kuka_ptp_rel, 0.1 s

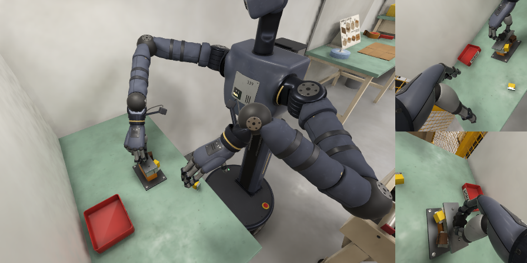R joints 105 39 -119 100 93 -33 9, 561 -96 118, 0 0 -100, 62 78 0, 22, tips 15 30 124, 24 65 125, 5 68 125, -10 43 56, -22 42 51. L joints 71 59 -47 125 74 -87 35, 473 201 262, 0 0 -100, -91 42 0, 96, tips 15 12 123, 21 -106 124, 4 -106 125, -13 -107 122, -28 -104 102. Torso joints 722. Base. Camera 688 466 737, -43 -60 -68, -81 59 -1

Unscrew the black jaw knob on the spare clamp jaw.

R: PTP_REL {A1 -2.68, A2 -0.12, A3 3.74, A4 -2.91, A5 6.29, A6 -3.98, A7 -12.67}
R: GRIP(6.8)
R: SET_thumb({thumb_x 0.5, thumb_y 1.7, thumb_z -1.5})
L: PTP_REL {A1 -0.07, A2 0.20, A3 0.09, A4 0.13, A5 0.10, A6 0.08, A7 -0.02}
